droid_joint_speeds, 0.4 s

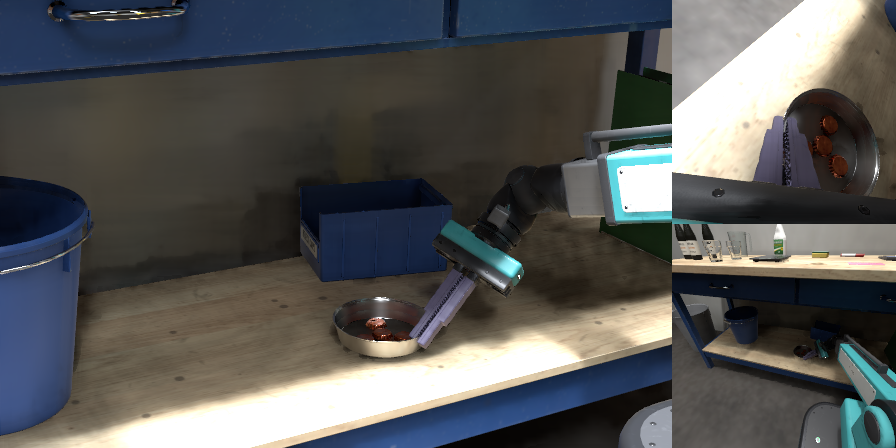R joints 79 72 51 46 -73 -127, 339 -517 281, 69 6 -72, 42 -85 33, 4. Torso joints 128. Camera 1148 672 981, -46 -82 -35, -88 48 2

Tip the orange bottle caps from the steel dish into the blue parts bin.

[0.00, 0.09, -0.013, -0.02, -0.06, 0.06, 1.00, 0.000]
